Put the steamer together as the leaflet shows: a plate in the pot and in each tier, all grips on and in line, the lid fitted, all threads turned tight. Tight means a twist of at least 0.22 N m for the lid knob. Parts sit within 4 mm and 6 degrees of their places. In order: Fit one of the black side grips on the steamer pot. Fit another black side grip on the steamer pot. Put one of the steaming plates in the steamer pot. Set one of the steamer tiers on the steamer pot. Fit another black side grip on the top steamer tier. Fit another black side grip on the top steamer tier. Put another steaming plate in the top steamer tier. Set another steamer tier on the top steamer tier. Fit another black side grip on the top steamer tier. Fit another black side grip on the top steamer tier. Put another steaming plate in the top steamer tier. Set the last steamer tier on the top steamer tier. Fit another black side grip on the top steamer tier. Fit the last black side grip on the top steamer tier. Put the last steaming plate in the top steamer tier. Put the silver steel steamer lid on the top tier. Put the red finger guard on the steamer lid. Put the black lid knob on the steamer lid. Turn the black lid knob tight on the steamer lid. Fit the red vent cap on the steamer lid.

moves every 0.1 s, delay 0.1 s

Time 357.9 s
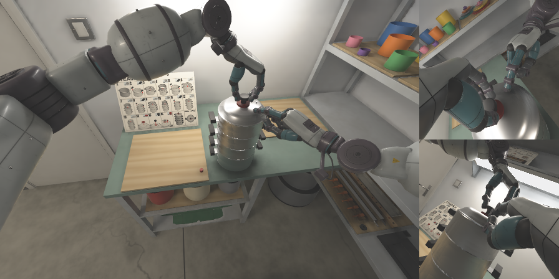C547 R553604360456569557458427555000t544596617i540636649m507550581e671545250 L530583381500600501400500503025t524465653i534419654m509418655e412551325 E492547

L500500501499546500500t496483495
L501500501499531500500
hold
L500500500500503501500t493483495
Ri497482506
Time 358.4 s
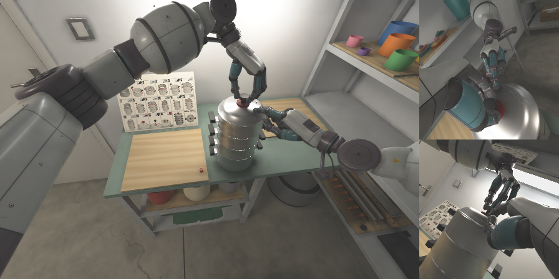C547 R553604360456569557458427555000t544596617i540636649m507550581e671545250 L530583381500600500410500545025t526465653i534420654m508419654e424553328 E492547

Lt494487497i499506499m501507498
Lt498496499i500502499m500502499
L500500500499500500500t501500500i500499500m500499500
Ri498483505 Lt500500499
L500501501t500500499i500498500m500499500
